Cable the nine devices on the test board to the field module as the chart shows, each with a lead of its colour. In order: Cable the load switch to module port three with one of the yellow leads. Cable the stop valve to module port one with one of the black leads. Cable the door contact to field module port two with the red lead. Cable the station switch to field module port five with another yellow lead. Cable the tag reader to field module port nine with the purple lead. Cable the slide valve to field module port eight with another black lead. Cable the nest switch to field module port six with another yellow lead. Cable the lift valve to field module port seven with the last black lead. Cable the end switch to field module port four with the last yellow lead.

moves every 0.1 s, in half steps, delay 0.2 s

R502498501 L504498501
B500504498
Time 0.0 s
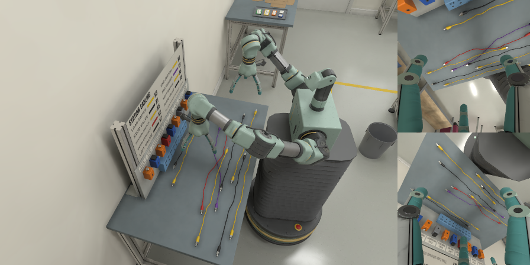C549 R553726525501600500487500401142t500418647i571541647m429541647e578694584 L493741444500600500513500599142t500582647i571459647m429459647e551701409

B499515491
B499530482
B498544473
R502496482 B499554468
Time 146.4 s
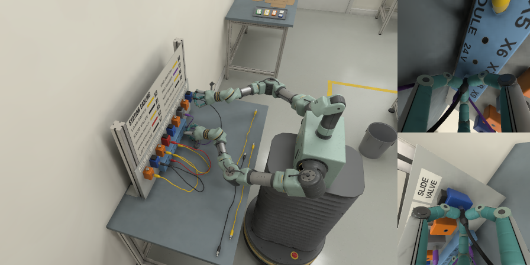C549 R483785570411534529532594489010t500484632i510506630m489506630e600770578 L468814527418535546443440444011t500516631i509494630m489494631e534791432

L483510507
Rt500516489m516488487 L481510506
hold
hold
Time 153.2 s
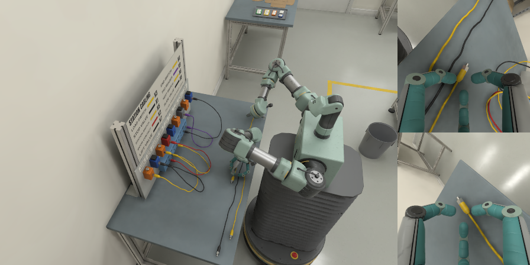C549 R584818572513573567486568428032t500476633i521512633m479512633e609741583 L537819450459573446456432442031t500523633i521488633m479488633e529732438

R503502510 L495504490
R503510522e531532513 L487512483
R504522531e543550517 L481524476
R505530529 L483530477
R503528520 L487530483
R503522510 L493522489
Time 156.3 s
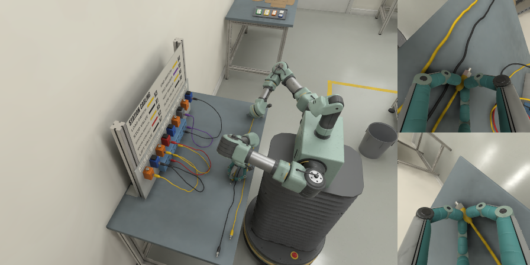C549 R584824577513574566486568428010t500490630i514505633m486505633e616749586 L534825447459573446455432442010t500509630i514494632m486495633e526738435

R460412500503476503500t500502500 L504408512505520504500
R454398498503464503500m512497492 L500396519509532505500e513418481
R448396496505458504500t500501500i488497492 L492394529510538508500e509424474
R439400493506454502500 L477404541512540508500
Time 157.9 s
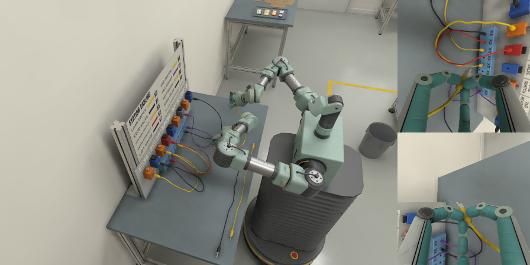C549 R539786564455567559538574444010t500491631i514505633m487506633e610738583 L510788482430571503431433472009t500507629i514494633m486495633e521733419

R401468450505452504500i486498491m513498492 L415510565514542509500
R400470454504452506500t500500501 L414532557514544509500
R398470458504452506500 L416548545514544509500
R394476463504450506500m513498491 L422564534513544511500
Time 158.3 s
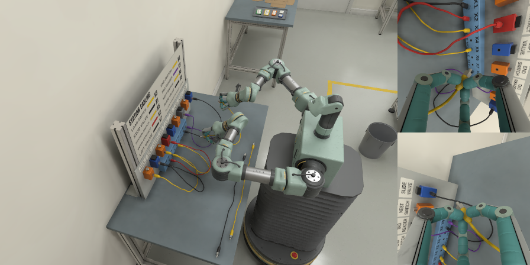C549 R523781555440565546550576458010t500491631i514506633m487506633e604740581 L497786495430568523429432483009t500507629i514494633m486495633e518752414

R391484472505452504500 L425574526513544511500
R389498484503456503500 L428582523512540508500
R391508495503464503500i486497490 L429584521511532506500
R400520507501476503500 L434578519509522505500
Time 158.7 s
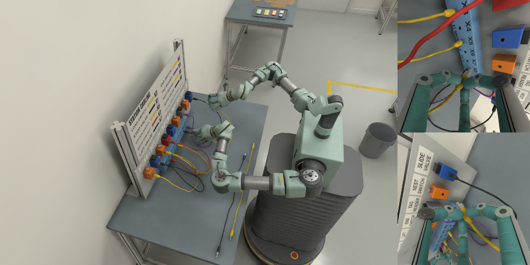C549 R505777549428563530558578475010t500491631i514506633m487506633e599743579 L483795502435563543429429496009t500507629i514494633m486495633e518766407

R415526512 L443568518
R438524514 L457550514
R461518509 L473534511
R479510505 L485516505
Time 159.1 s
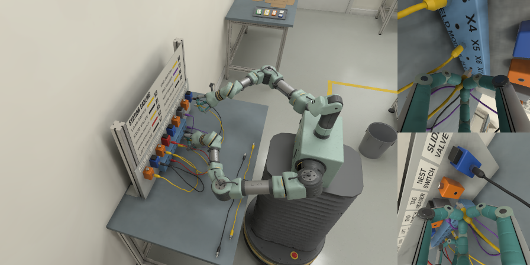C549 R488780549424562518560578485010t500491631i514506633m487506633e593747576 L472808506440559555431427503008t500507629i514494633m486495633e519775404

hold
Ri486498490
Rt500500501
hold
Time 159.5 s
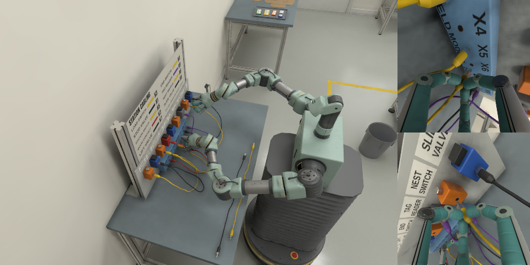C549 R483782550424562518560579485010t500491631i514506633m487506633e590749574 L468813508440558555432427503008t500507629i514494633m486495633e520776406

hold
hold
hold
hold
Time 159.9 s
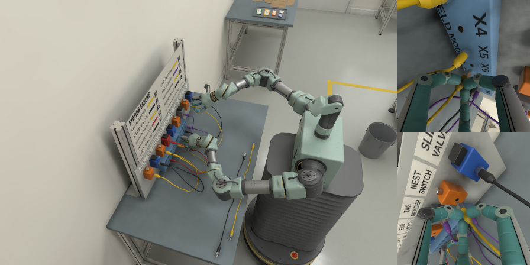C549 R482783550423562518560579485010t500490632i514506633m487506633e589749574 L468813508440558555432427503008t500507629i514494633m486495633e520777406

R497498501 L496498499499500496500
R494500504501502498500 L492498499499500491500
R492500506 L491496501
R493500502 L494496500
R494498500i486497490 L494496500
R494498498 L494496500500500500500t500498499i489505492
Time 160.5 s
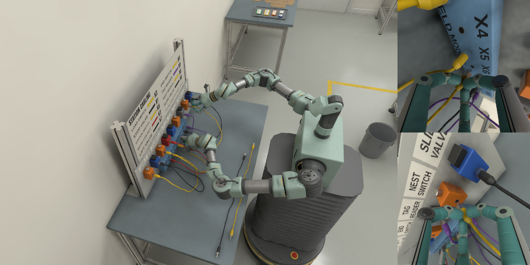C549 R481783551424562519561578485010t500490632i513506633m487506633e589749573 L467813508442561555429430503008t500507629i514494633m486495633e520775407

R494498498 L492494499
R494498500 L491494501
R493498502 L491494501502498507500t500498500m512504493
R493498502 L491494501506496513500
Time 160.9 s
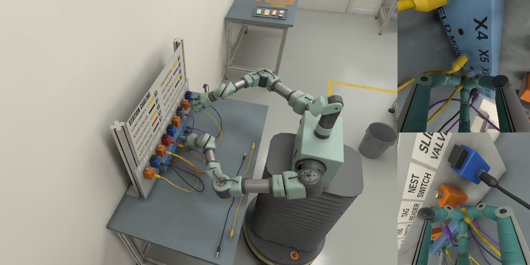C549 R480783552424562519561578485010t500490632i514506633m487506633e588750573 L466813508442561554429430503008t500507629i513493633m486495633e520775407

L494496500506496513500
Li489506492m512504492
Lt500498500
hold
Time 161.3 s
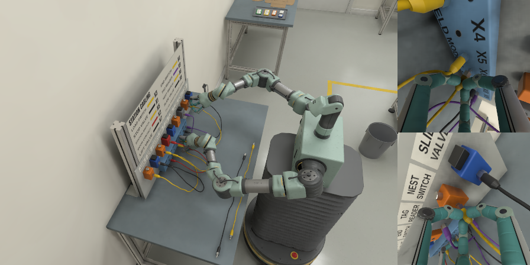C549 R480783552424563519561578485010t500490632i513506633m486507633e587750572 L465813508438557554432426500008t500506629i513493634m486495634e521777407

hold
L503496497
L511496493
L516496491
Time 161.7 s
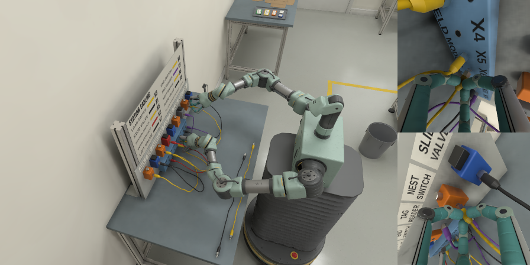C549 R480784552424563519561578485010t500490632i513506633m486507633e587750572 L465813508438556554433426499008t500506629i513492634m486494634e521777407

L516496491
hold
hold
hold
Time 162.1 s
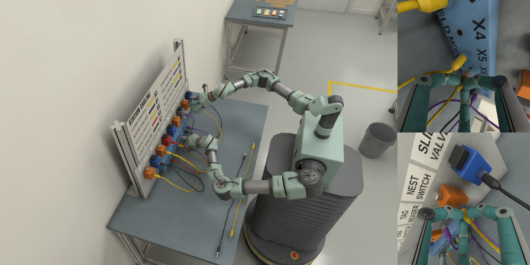C549 R479784552424563519561578485010t500490632i513507633m486507633e587750572 L467812507438556554433426499008t500506629i513493634m486495634e521778406

hold
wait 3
L501498498498506495500
L498496499498510489500
L496496499495514485500
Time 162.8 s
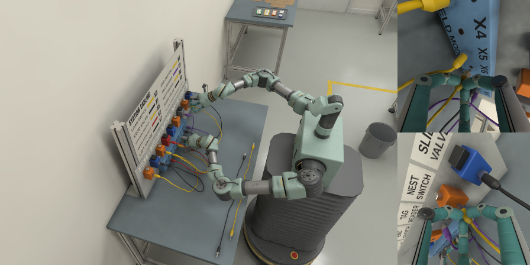C549 R479784552424563519561578485010t500490632i513507633m486507633e587750572 L468813507438556555433426500008t500506629i513493634m486495634e521778406

L496496501497514484500
L496494501
L496496501
L496496499499502497500
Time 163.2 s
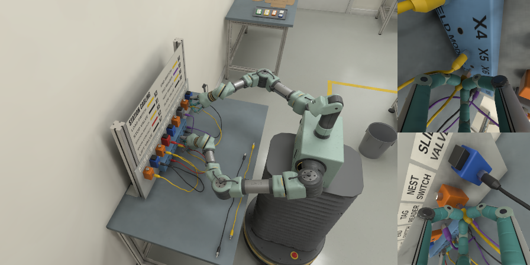C549 R479784552424563519561578485010t500490632i513507633m486507633e587750572 L467813508446562557428431506008t500506629i513492634m486495634e519774405

hold
hold
hold
hold
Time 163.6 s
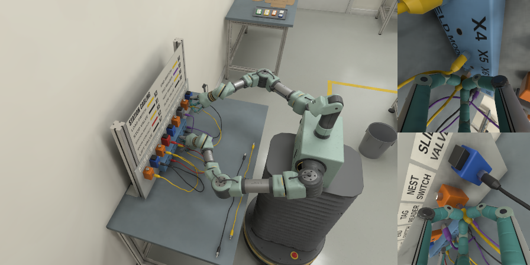C549 R479784552424563519561578485010t500490632i513507633m486507633e587750572 L467813508448563558426433507008t500506629i513492634m486494634e519772406

L498496499
L496494501
L495494502
L493494502
L492496504
L490496503501500504500
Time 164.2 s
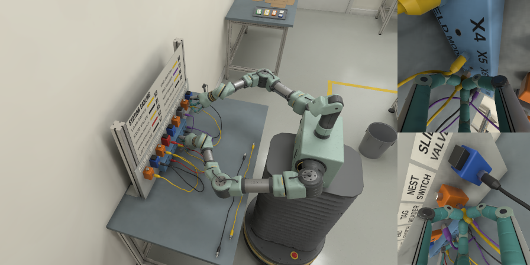C549 R479784552424563519561578485010t500490632i513507633m486507633e587750572 L466813508448563557426433507008t500505629i513492634m486494634e519772406

L490496503506496513500
L491496501511492523500
L494496500512492521500i488507492
hold
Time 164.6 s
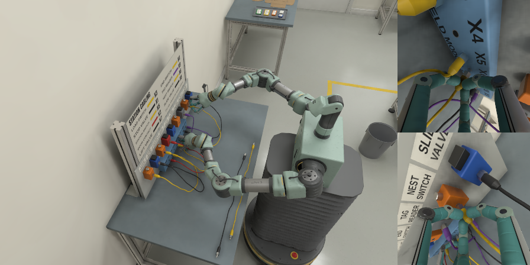C549 R479784552424563519561578485010t500490632i513506633m486507633e587750572 L465813509446561558428431505008t500505629i513492634m486494634e519773407

L494494498504498508500
hold
hold
hold
